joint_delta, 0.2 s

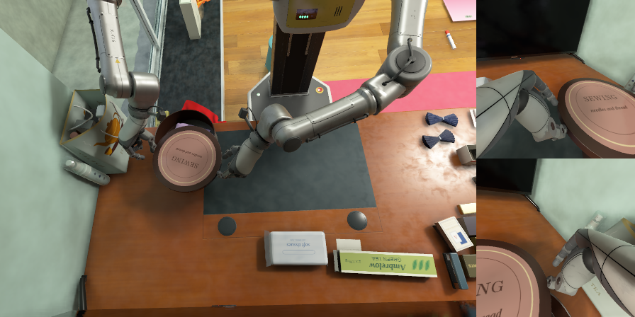R joints 93 103 -112 99 -116 47 -90, 557 -610 115, 20 10 -98, 56 -83 3, 12, tips 15 31 134, 16 71 135, 7 47 81, -10 44 71. L joints 87 6 -77 60 -117 33 -96, 614 -360 110, -16 -64 -75, -97 25 -2, 27, tips 13 -18 134, 17 -76 135, 7 -47 74, -11 -44 66. Torso joints 609. Camera 882 -266 856, -36 -5 -93, 3 100 -7

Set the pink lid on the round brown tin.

R501527509550464536550515t498485501i501501500m499500499r500500500 L497496500522471491529485t500494499i500498500m500500497r500499497
